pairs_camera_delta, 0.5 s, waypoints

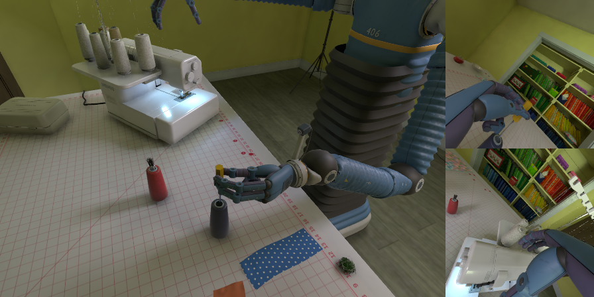R -148 -429 846, 0 78 63, -93 24 -29, 116, tips 15 -27 139, 23 111 142, 6 111 142, -11 112 137. L 4 48 539, -97 -16 15, 22 -51 83, 14, tips 17 -47 143, 19 -77 143, 5 -75 143, -9 -28 61. Camera 581, 0 -78 -63

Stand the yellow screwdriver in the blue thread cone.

R: position x=+0 y=+0 z=+0 rotation rx=+0.0 ry=-0.1 rz=+0.1 | L: position x=-1 y=+8 z=+6 grip=-14 thumb thumb_x=+0 thumb_y=-6 thumb_z=-1 index index_x=+0 index_y=+3 index_z=+0 middle middle_x=-1 middle_y=+3 middle_z=-1 ring ring_x=+0 ring_y=+0 ring_z=+0
